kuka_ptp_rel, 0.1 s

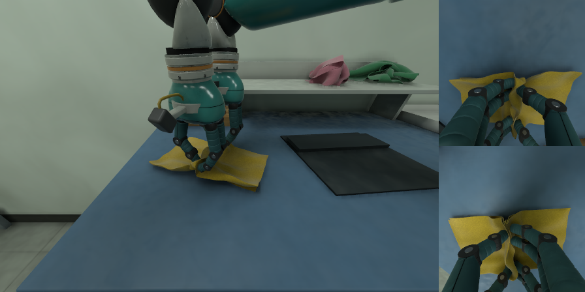R joints 91 27 -78 72 -90 83 -1, 501 -4 886, -5 1 -100, -44 -90 1, 2, tips 0 -14 145, 12 5 146, -12 5 145. L joints 124 31 -125 103 -68 40 142, 422 31 884, 5 -4 -100, 43 90 -1, 0, tips 0 14 145, 12 -2 145, -12 -2 146. Torso joints 479. Base. Head 0 31. Camera 198 0 1056, 85 0 -52, 0 -100 0

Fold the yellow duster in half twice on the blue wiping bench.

R: PTP_REL {A1 0.39, A2 0.18, A3 0.18, A4 0.20, A5 0.30, A6 0.36, A7 0.11}
R: GRIP(0.0)
L: PTP_REL {A1 0.64, A2 0.22, A3 0.18, A4 0.40, A5 0.30, A6 0.52, A7 0.07}
L: GRIP(0.5)
